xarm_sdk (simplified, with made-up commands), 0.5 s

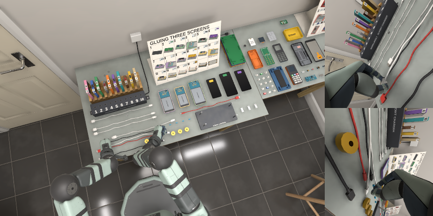R 493 -210 31, -5 -67 -74, 100 -8 0, 0, tips 13 34 105, 14 46 106, 5 36 61, -8 34 54. L 500 122 41, 0 21 -98, -100 0 0, 5, tips 13 -27 104, 14 -50 105, 5 -38 53, -8 -36 47. Base. Camera 320 -114 1253, 25 -9 -96, -28 -96 2
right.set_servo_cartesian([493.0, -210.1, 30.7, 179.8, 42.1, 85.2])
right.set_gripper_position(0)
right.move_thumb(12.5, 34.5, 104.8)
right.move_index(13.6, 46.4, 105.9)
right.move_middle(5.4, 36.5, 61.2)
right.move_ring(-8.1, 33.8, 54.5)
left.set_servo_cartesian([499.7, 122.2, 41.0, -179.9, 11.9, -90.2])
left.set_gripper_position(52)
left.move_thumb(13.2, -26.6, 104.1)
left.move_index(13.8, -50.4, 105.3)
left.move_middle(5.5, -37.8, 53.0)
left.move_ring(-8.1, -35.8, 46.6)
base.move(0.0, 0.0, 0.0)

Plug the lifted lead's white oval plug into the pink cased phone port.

right.set_servo_cartesian([491.3, -211.0, 27.8, 180.1, 42.1, 82.5])
right.set_gripper_position(23)
right.move_thumb(12.6, 27.7, 104.5)
right.move_index(13.2, 51.0, 105.0)
right.move_middle(5.4, 36.8, 62.3)
right.move_ring(-8.2, 34.0, 55.6)
left.set_servo_cartesian([499.9, 122.2, 41.0, -179.9, 12.0, -90.2])
left.set_gripper_position(0)
left.move_thumb(14.5, -35.6, 101.8)
left.move_index(15.0, -41.3, 102.3)
left.move_ring(-8.1, -35.8, 46.5)
base.move(0.2, -0.1, 0.0)
